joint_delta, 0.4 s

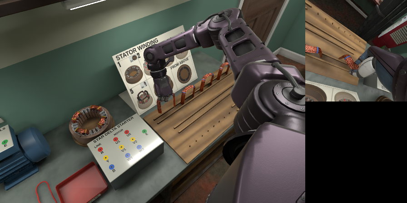R joints 94 72 -125 82 114 -78 -140, 360 -427 118, 15 -15 -98, -76 61 -21, 3, tips 13 25 105, 14 43 105, 6 37 58, -8 35 51, -18 33 47. Torso joints 741. Base. Camera 161 58 674, 32 -59 -74, -90 -43 -4

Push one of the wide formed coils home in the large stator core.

R511524516520514517628497t500507498i501498498m500500501r500500500l500500501 B500500500
